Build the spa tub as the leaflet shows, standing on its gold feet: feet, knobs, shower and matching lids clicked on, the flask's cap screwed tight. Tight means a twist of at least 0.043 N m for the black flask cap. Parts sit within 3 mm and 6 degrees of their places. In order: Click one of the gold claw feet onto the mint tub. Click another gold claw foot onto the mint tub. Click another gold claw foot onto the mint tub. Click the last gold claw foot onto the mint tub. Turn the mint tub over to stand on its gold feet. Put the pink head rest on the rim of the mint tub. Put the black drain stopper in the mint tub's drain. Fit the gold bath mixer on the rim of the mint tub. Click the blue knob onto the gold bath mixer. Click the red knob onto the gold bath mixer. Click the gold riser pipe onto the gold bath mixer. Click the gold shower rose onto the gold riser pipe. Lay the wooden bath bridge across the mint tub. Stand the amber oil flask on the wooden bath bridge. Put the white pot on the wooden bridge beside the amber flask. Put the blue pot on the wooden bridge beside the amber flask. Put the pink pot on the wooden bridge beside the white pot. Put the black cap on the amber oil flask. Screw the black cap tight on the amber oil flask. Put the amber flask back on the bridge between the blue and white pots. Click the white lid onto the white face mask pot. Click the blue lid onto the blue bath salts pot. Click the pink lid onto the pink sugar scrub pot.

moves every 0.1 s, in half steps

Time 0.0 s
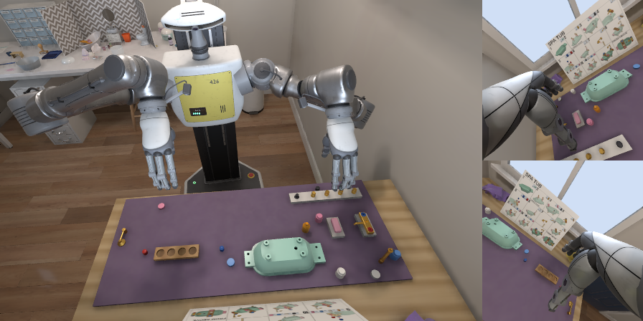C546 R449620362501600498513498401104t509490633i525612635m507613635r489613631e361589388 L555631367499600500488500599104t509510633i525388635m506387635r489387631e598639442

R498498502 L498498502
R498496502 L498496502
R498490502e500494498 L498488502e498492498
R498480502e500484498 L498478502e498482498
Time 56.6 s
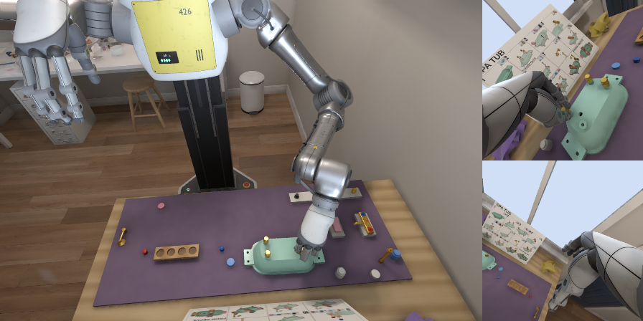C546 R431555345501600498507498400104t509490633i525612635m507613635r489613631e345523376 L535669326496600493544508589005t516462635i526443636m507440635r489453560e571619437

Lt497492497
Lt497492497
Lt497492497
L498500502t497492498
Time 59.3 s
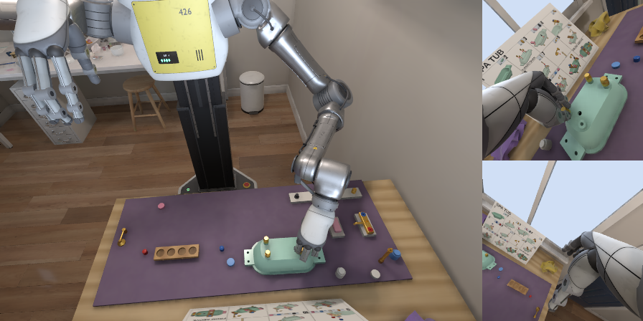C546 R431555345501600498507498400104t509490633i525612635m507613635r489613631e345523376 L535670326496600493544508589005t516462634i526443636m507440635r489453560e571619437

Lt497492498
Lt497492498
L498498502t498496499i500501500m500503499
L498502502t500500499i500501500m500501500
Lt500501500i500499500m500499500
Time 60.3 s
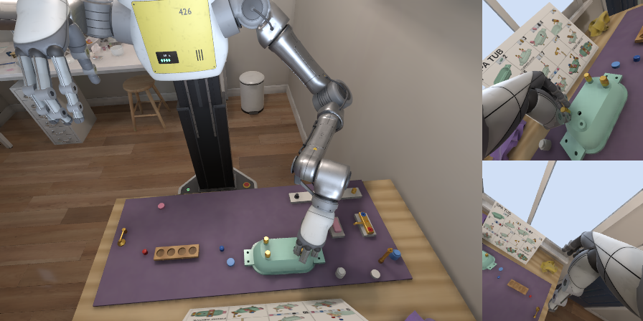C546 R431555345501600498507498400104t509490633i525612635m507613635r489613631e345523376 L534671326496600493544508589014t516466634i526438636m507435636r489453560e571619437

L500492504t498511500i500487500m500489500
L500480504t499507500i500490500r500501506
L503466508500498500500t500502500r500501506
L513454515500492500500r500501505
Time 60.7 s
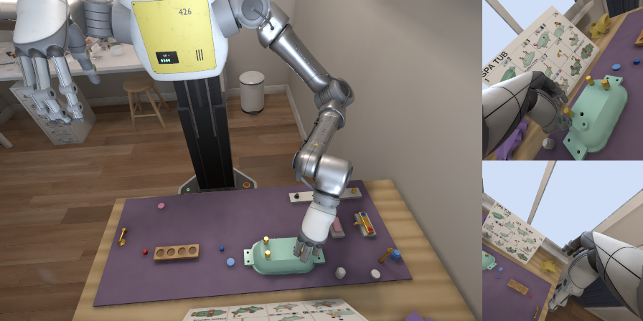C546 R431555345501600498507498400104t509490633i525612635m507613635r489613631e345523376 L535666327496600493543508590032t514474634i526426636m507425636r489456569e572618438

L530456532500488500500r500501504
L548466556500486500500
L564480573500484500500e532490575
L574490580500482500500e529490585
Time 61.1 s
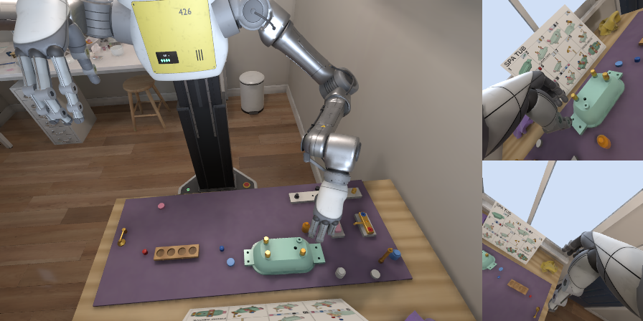C546 R431555345501600499507498400104t509490633i525612635m507613635r489613631e345523376 L547660339497600492533508594032t515474634i526426636m507425636r489456571e579615450

L576496582502482500500e529484587
L576500582502484500500e527478586
L576504582500484500500
L576508582500484500500
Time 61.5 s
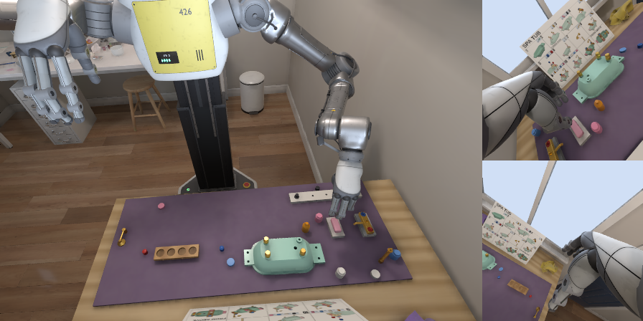C546 R431555345501600499507498400104t509490633i525612635m507613635r489613631e345523376 L562660355497600492522508597032t515474634i526426636m507425636r489456571e585611470

L576510584502484500500
L574514582502484500500
L572518580500484498500
L572524580500484498500
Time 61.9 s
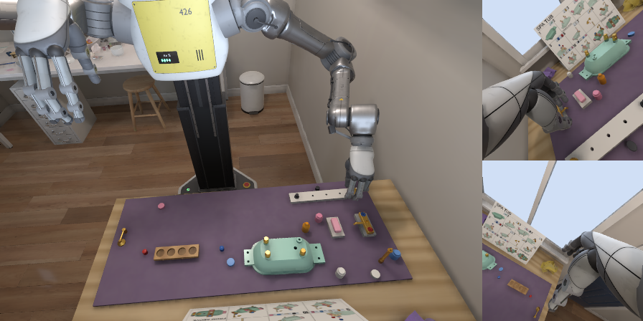C546 R431555345501600499507498400104t509490633i525612635m507613635r489613631e345524376 L580664374498600492509508599032t515474634i526426636m507425636r489456571e586605489

L566528575500484500500
L559534569500484500500
L544538556502486498500
L527536534502488498500
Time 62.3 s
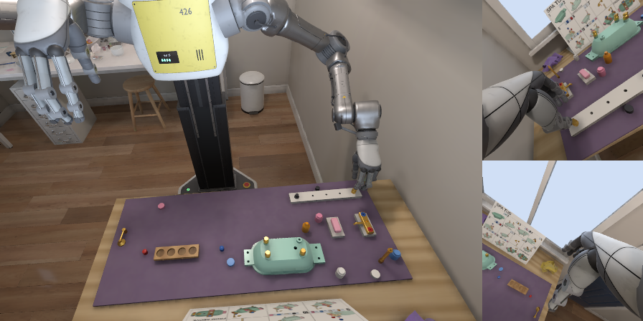C546 R431554345501600498507498400104t509490633i525612635m507613635r489613631e345524376 L592671388499600492498508600032t515474634i526426636m507425636r489456571e584604502

L515532517500490498500
L503524508
L500514504
L498506502500500500500
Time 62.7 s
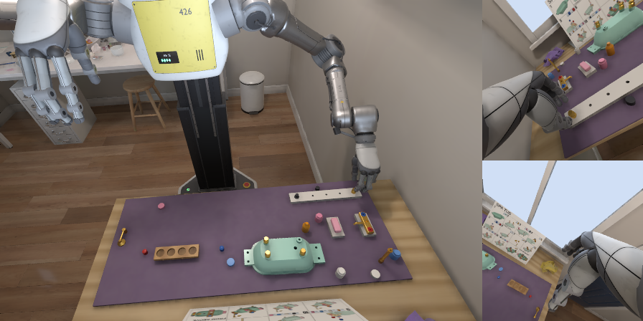C546 R431555345501600498507498400104t509490633i525612635m507613635r489613631e345524376 L593676389500600492494508600032t515474634i526426636m507425636r489456571e581607503

hold
hold
hold
L496512500
L496524500
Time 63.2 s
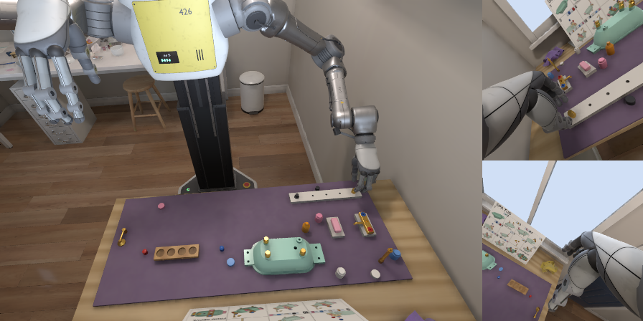C546 R431555345501600498507498400104t509490633i525612635m507613635r489613631e345524376 L593678389499600492494508600032t515474634i526426636m507425636r489456571e580608502

L498526500
L498520500
L498514500
L498508500500498498500
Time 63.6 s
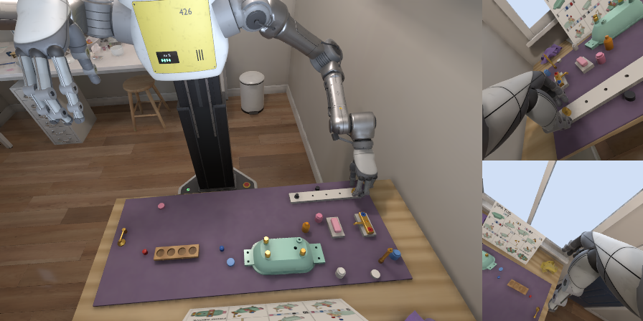C546 R431555345501600498507498400104t509490633i525612635m507613635r489613631e345524376 L593683388499600492494508600032t515474634i526426636m507425636r489456571e579611501

L498506502
L498502502500500500500
hold
hold
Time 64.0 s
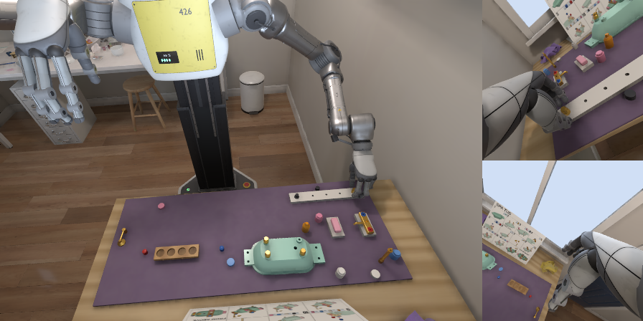C546 R431555345501600498507498400104t509490633i525612635m507613635r489613631e345524376 L593684388500600492494508600032t515474634i526426636m507425636r489456571e578612501

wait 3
Lt501495500i500505500m500504500
Lt501494500i500506500m500506500
Lt501494500i500507500m500506500
Lt501495500i500507500m500506500
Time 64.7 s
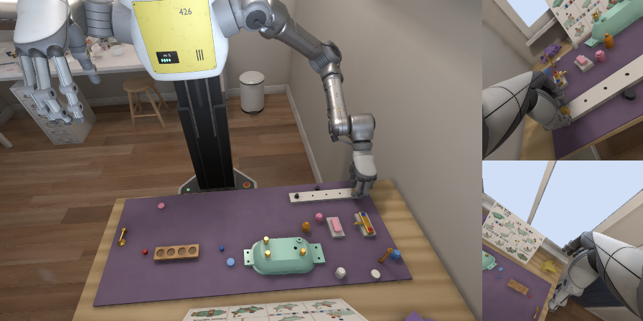C546 R431555345501600498507498400104t509490633i525612635m507613635r489613631e345524376 L593684388500600492494508600021t515468634i526431636m507431636r489456571e578612501

Lt501495500i500507500m500506500
Lt501495500i500507500m500506500
Lt501495500i500507499m500506499
Lt501495500i500507499m500506499
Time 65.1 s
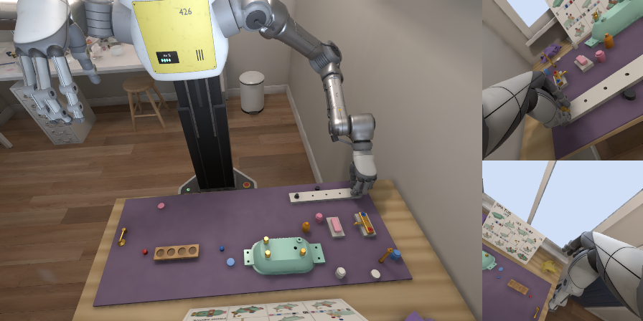C546 R431555345501600498507498400104t509490633i525612635m507613635r489613631e345524376 L593684388500600492494508600008t516463635i526440636m507437636r489456571e578612501

Lt500498499i499502499m500502499
Lt501493497i499502499m499503498r500500499
Lt501492497r500500497
Lt501492498i499503499m500504499
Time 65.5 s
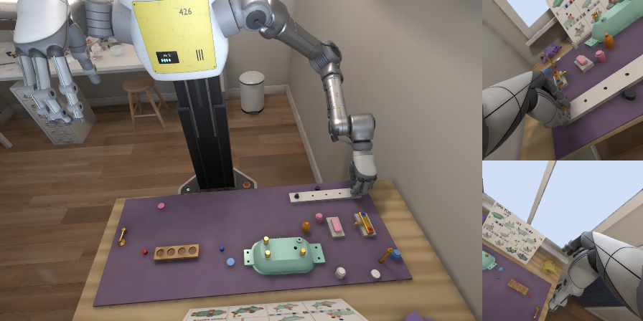C546 R431555345501600498507498400104t509490633i525612635m507613635r489613631e345524376 L593684388500600492494508600005t517461634i526441635m506438635r489456570e578612501

Lt500493499i499504499m500504499r500500497
Lt500492498m500505498r500500497
Lt500491497i499505498m500506497r500500497
L500496502t500489496i499506498m500507497r500500497
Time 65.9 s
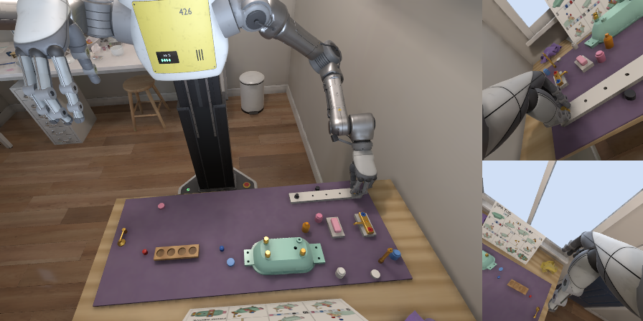C546 R431555345501600498507498400104t509490633i525612635m507613635r489613631e345524376 L593684388500600492494508600005t517461634i526442635m507439636r489456566e578612501

L500490502t500489496r500499497
L498482502t500489496r500499497
L496474500500504500500t500489497r500499497
L492462495500510500500t500489497
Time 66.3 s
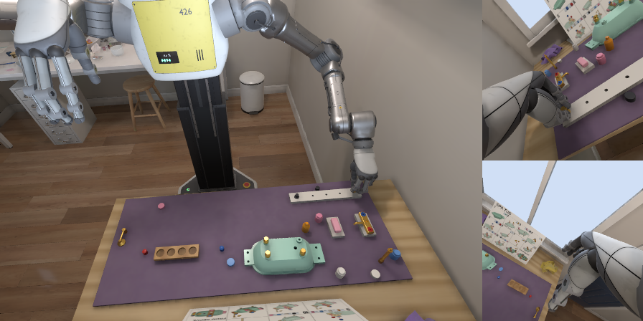C546 R431555345501600498507498400104t509490633i525612635m507613635r489613631e345524376 L593681388500600492495508600004t517461634i526443635m507439636r489455562e580610501

L483452489500516500500t500489497r500499498
L470446476500520500500t500488497
L453444460500524500500t500489497r500499499
L438446447500528500500t500489497i499504499e528474448
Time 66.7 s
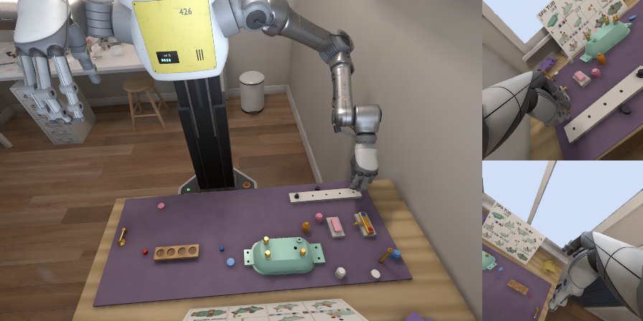C546 R431555345501600498507498400104t509490633i525612635m507613635r489613631e345524376 L587670383499600492509508599004t517461634i526443635m507439636r489454560e587601497

L428454442500528500500t500489496e523484438
L425462438500528500500t500489496e520490429
L421468436500528502500t500489496
L421474434500526502500t500489496
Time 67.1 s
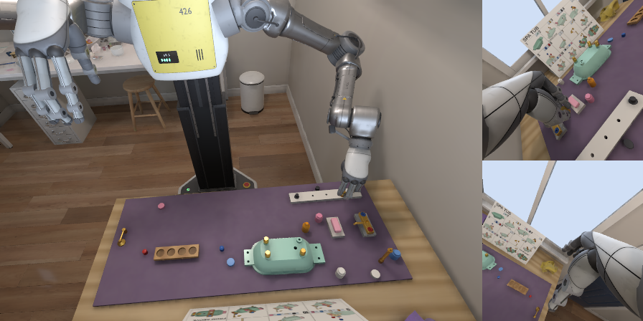C546 R431555345501600498507498400104t509490633i525612635m507613635r489613631e345523376 L571662369498600493530507595004t517461634i526443636m507439636r489454560e591599482

L421478434500526502500t500489496
L419482433500526502500t500489496
L419486433500526500500t500489496
L419492433498528500500t500489497
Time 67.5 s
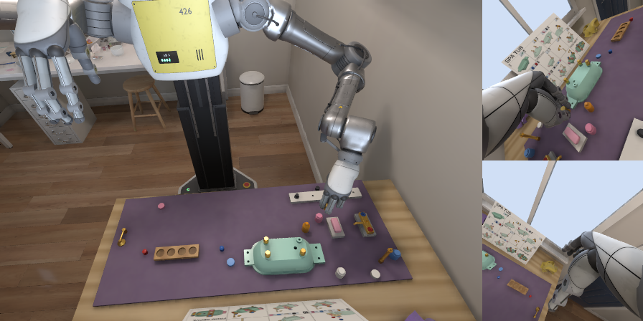C546 R431555345501600498507498400104t509490633i525612635m507613635r489613631e345523376 L554659354496600494548507588004t517461634i526443636m507439636r489454560e590601464

L419496433498528502500t500489497m499508496
L423504436500528502500t500489497
L430512444500528500500t500489496
L449518460498524500500t500489496
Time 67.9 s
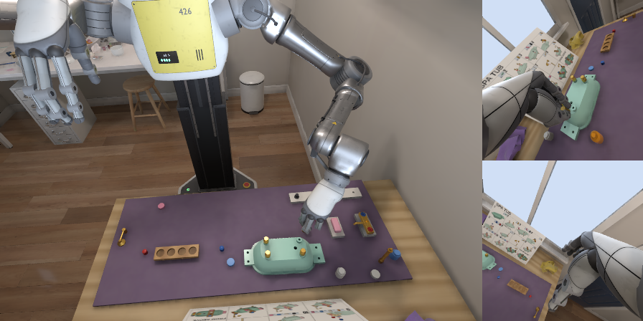C546 R431555345501600498507498400104t509490633i525612635m507613635r489613631e345523376 L538661340495600496565507575004t517461634i526443636m507439636r489454560e584605444

L472522480498518500500t499489496
L488520495500512500500t499489497
L496516500t499489497
L498510502t499489497m500507497
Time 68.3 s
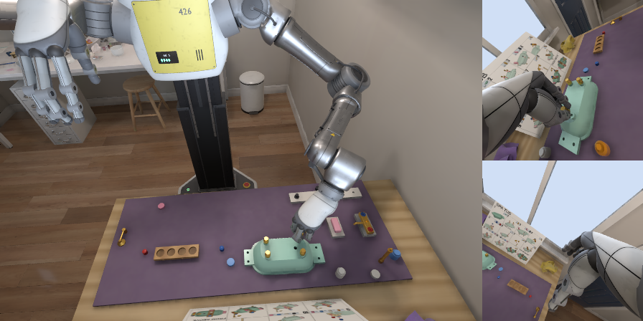C546 R431555345501600498507498400104t509490633i525612635m507613635r489613631e345523376 L534666337494600496572507569004t517461634i526443636m507439636r489454560e582607439

L498506502t499489496
L498502502t499489496
L500500502498500500500t499489496
L500498502t499490496
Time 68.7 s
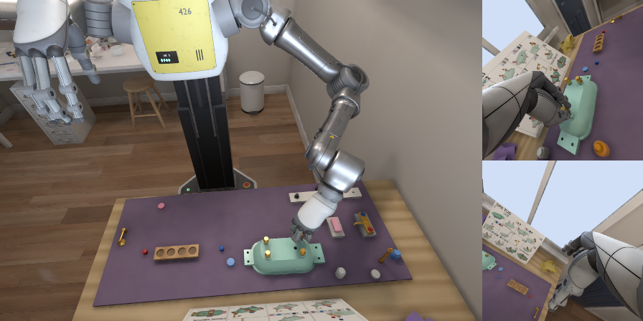C546 R431555345501600498507498400104t509490633i525612635m507613635r489613631e345523376 L534667337494600496572507569003t517460634i526443636m507439636r489454560e581607439

Lt499490496
Lt499490497
Lt499489497
Lt499489497
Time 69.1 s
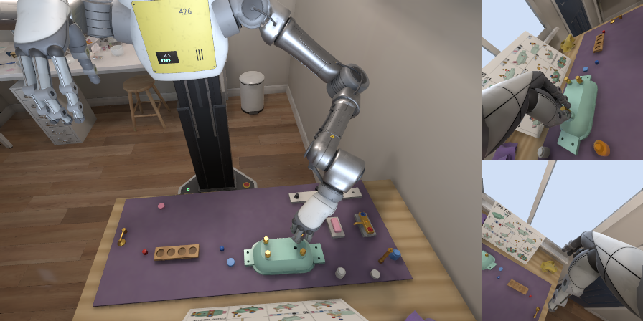C546 R431555345501600498507498400104t509490633i525612635m507613635r489613631e345523376 L534667337494600495572508569004t517461634i526443636m507439636r489454560e581607439

Lt499489497
Lt499489496
L498498502t499489496
L500504502500500502500t499489496
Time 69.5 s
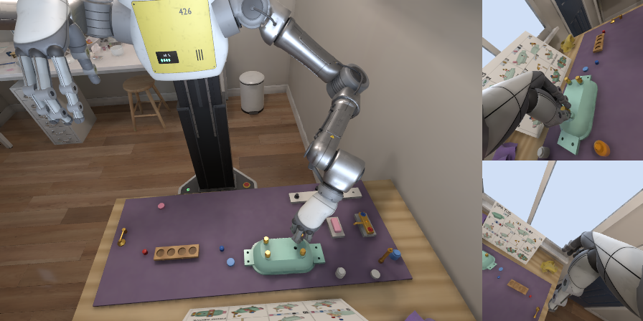C546 R431555345501600498507498400104t509490633i525612635m507613635r489613631e345523376 L534667337494600495572508569003t517461634i526443636m507439636r489454560e581607439

L500506502t499489496
L498504502t498490497
L498502502t498490497
L498500500t498490497
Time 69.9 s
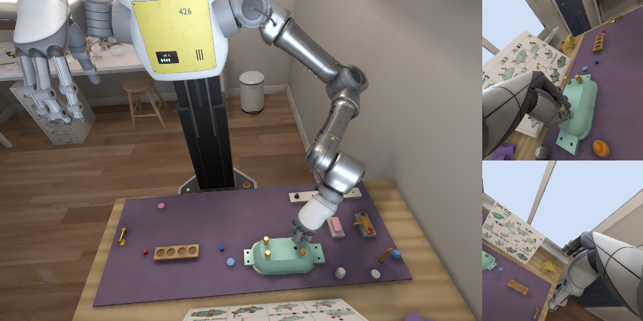C546 R431555345501600498507498400104t509490633i525612635m507613635r489613631e345523376 L534668337493600495572508569004t517461634i526443636m507439636r489454560e581608439

L498500500t498489496
L500500502t498489496
L500498504t498489496
L498498504t498490497m499508496
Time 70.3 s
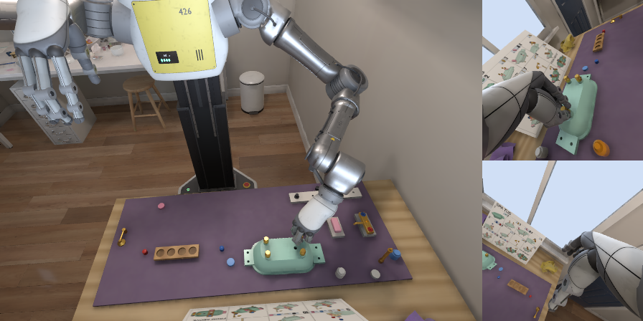C546 R431555345501600498507498400104t509490633i525612635m507613635r489613631e345523376 L534669337493600495572508569003t517461634i526443636m507439636r489454560e581608439

Lt498490497
L496500502t498490497
Lt498489497
Lt498489497m500507497
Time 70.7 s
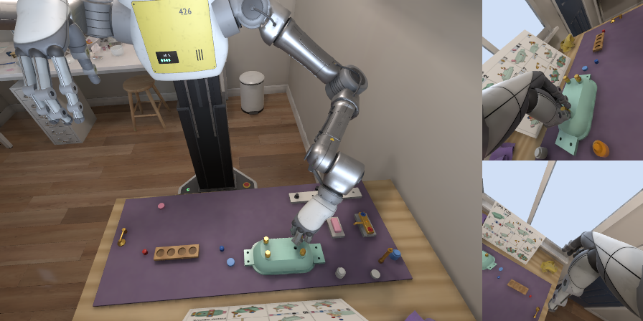C546 R431555345501600498507498400104t509490633i525612635m507613635r489613631e345523376 L534669337493600495572508569003t517461634i526443636m506439636r489454560e581608439

L500498502t498489497
Lt498489496
Lt498489496
Lt498490496
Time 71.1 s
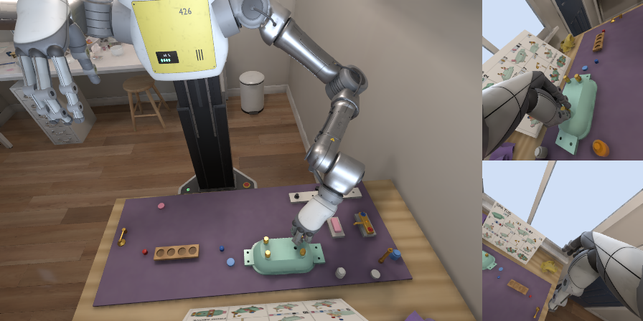C546 R431555345501600498507498400104t509490633i525612635m507613635r489613631e345523376 L534669337493600495572508569003t517461634i526443636m507439636r489454560e581608439

Lt498490497
L498500502t498490497
L498504502t498490497
L498506502t497489496
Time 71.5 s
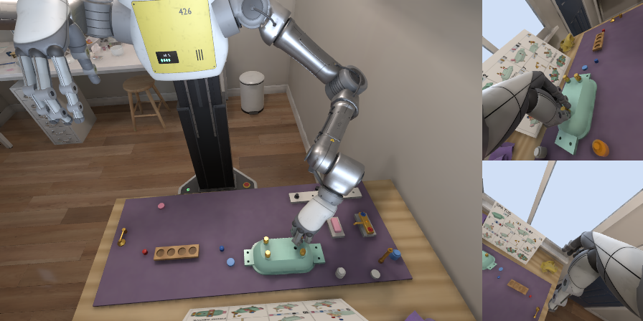C546 R431555345501600498507498400104t509490633i525612635m507613635r489613631e345523376 L534670337493600495572508569004t517461634i526443636m507439636r489454560e580609439

L498504502t497489496
L498502502t497490496
L498502502t497490497
L498502502t497490497
Lt497489497
Lt497489497
Lt497490497
Lt497490497
Lt497490497
Lt497490497
L500500502t497490497
L500496502t497490497
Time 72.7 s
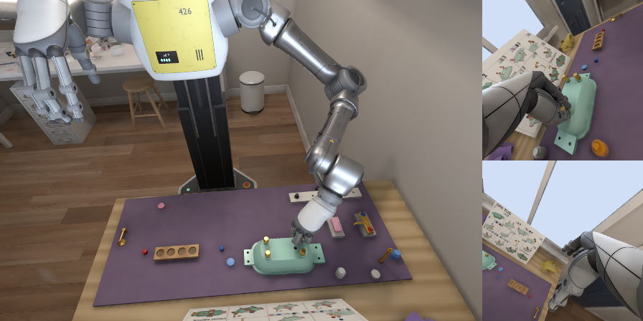C546 R431555345501600498507498400104t509490633i525612635m507613635r489613631e345523376 L534671337493600495572508569003t517461634i526443636m507439636r489454560e580609439

L498492502t497490496
Lt497490496
Lt497490496
Lt496490497
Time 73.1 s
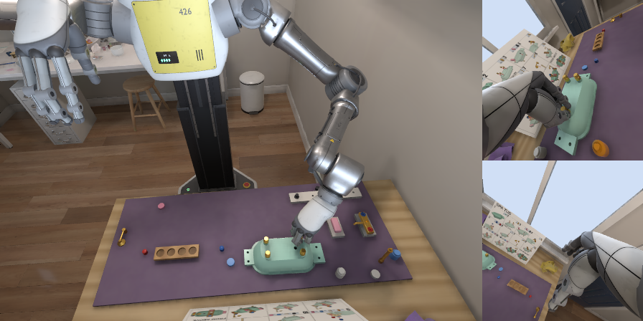C546 R431555345501600498507498400104t509490633i525612635m507613635r489613631e345523376 L534670337493600495572508569003t517461634i526443636m507439636r489454560e580609439

Lt496490497
Lt496490497
Lt496490497
Lt496490497m500508496
Lt496490497
Lt496490497
L498496502t496490497
Lt498495498i499502499m499504498
L498500502t500500499i499500500m499500500
L498502502t500501500i500499500m500499500
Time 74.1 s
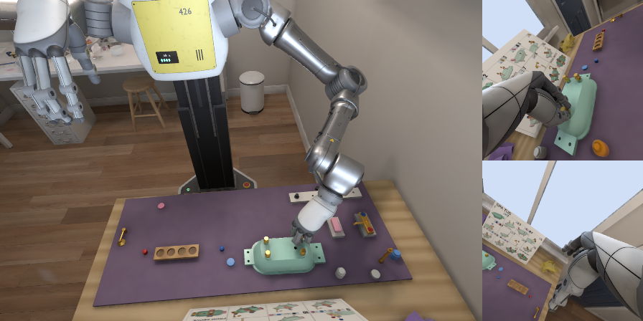C546 R431555345501600498507498400104t509490633i525612635m507613635r489613631e345523376 L534670337493600495572508569005t517462634i526443636m507439636r489454560e580609439

hold
Lt500501500i500498500m501498500
Li500498500
Lt499505500i500494500m500494500r500500501
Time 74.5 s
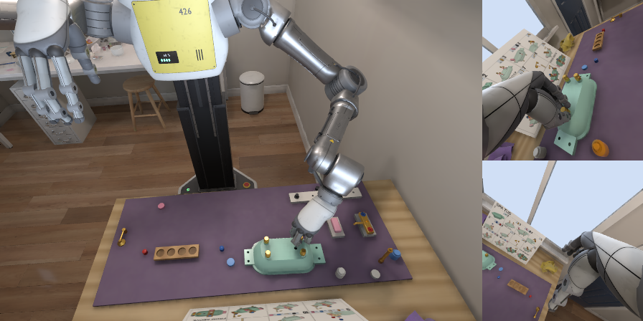C546 R431555345501600498507498400104t509490633i525612635m507613635r489613631e345523376 L534670337493600495572508569009t516464634i526441636m507437636r489454560e580609439

Lt499509500i500488500m500492500r500502505
L500494502t498511500i500486500m500490500r500501506
L500488502i500489500m500493499r500501506
L498480502t499503500r500501506
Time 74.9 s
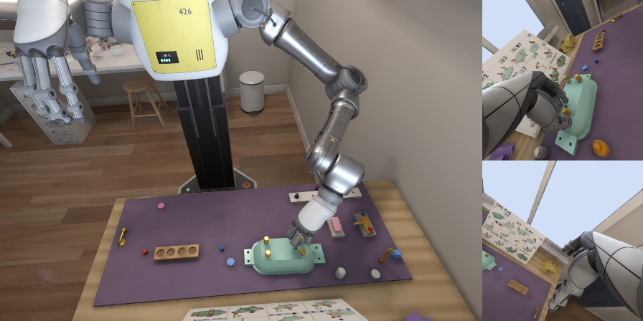C546 R431555345501600498507498400104t509490633i525612635m507613635r489613631e345523376 L534669337493600495572508569032t514474634i526426635m507426635r489455567e580608439

L498472502t500499500
L500474502r500501503
L500484504t500499500
hold
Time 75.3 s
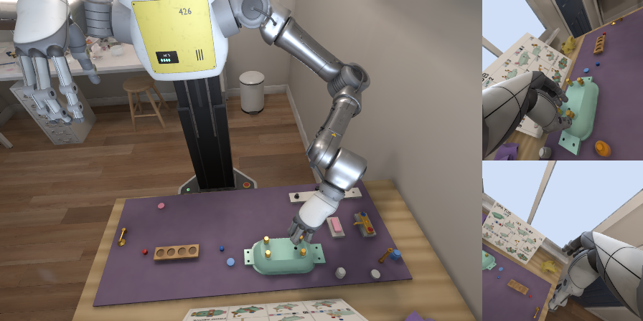C546 R431555345501600498507498400104t509490633i525612635m507613635r489613631e345523376 L534665337493600495572508569032t515473634i526425635m507426635r489457571e582607439

L498498502
hold
Lt500501500i500498500
Lt498509502i500489503m500494502r500501506
Lt496522502i500478502m500481502r499498528
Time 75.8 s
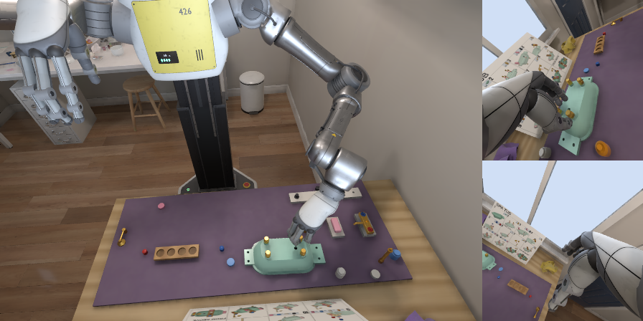C546 R431555345501600498507498400104t509490633i525612635m507613635r489613631e345523376 L534665337493600495572508569043t514479635i526418638m507422636r489458575e582607439

Lt495529500i499469499m499470501r498477552
Lt496527497m499475500r497441552
Li499486498m499480498r499441531
Lt499508498i499494498r502460508
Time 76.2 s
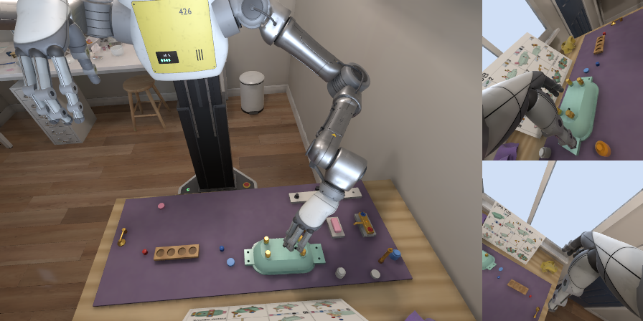C546 R431555345501600498507498400104t509490633i525612635m507613635r489613631e345523376 L534665337493600495572508569099t509507634i525391636m507393637r487408633e582607439

Li500497499r502482499
Lr501489499
L498496502500498498500
L496494502500494498500
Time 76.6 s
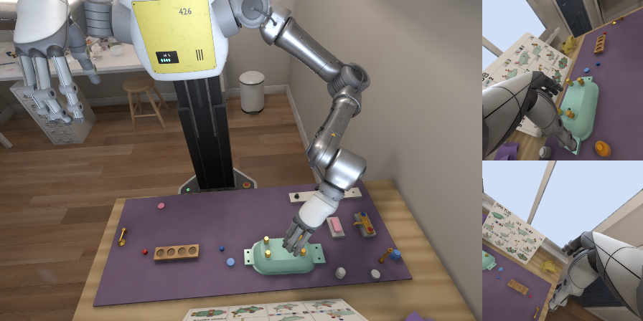C546 R431555345501600498507498400104t509490633i525612635m507613635r489613631e345523376 L534665337494600495572508569104t509510633i525388635m506388635r489387632e582607439

L494492502502488500500
L494490500502482500500
L492490497502476498500
L488492495502472498500
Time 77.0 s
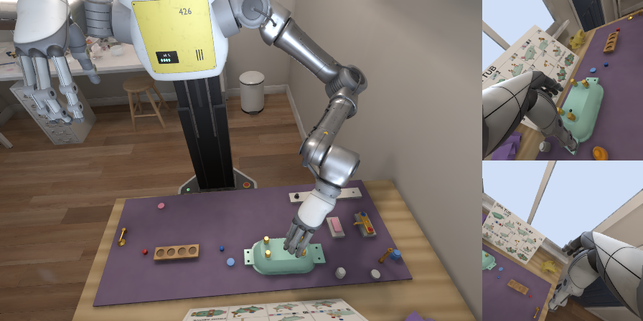C546 R431555345501600498507498400104t509490633i525612635m507613635r489613631e345523376 L533664336495600496560506580104t509510633i525388635m506387635r489387632e581609440

L485494493502468498500
L483498489502464498500
L483504489502462496500
L483508489502462496500
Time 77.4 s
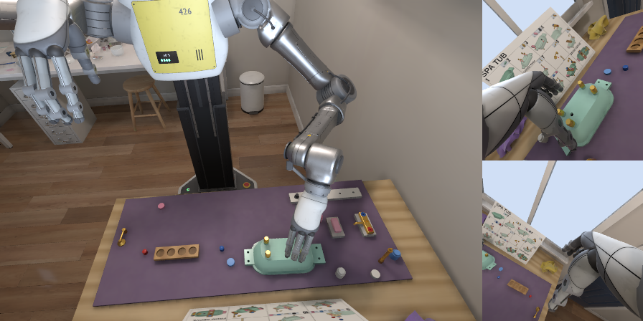C546 R431555345501600498507498400104t509490633i525612635m507613635r489613631e345523376 L531664334496600498540504592104t509510633i525388635m506387635r489387632e575617441

L483512491502462496500
L485516491502462498500
L489518493502464498500
L492518495502468496500
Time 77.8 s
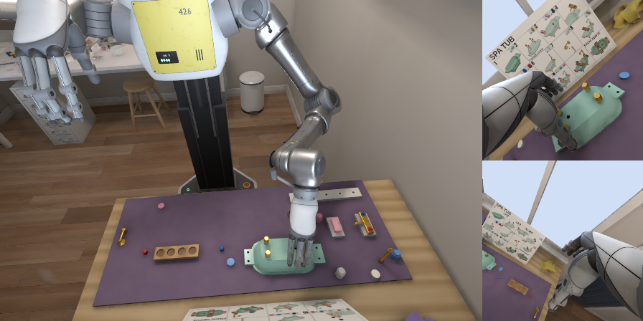C546 R431555345501600498507498400104t509490633i525612635m507613635r489613631e345523376 L528668331498600499510501599104t509510633i525388635m506387635r489387632e565626440

L494516500502474496500
L494512502502480498500
L498510502502486498500
L500512502
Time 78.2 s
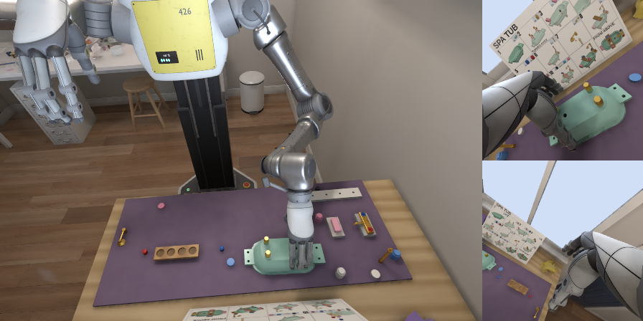C546 R431555345501600498507498400104t509490633i525612635m507613635r489613631e345523376 L528671331499600501496499600104t509510633i525388635m506387635r489387632e559631439

L498512502
L498508502
hold
hold
hold
